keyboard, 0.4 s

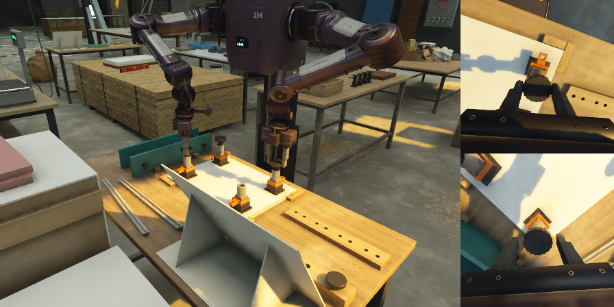R -161 489 1114, 0 100 0, 8 0 -100, 62. L 167 490 1006, 0 100 0, 82 0 -57, 47. Base. Camera 625, 0 42 91, 100 -1 0

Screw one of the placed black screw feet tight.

R> d1 s1 x1 L> x10
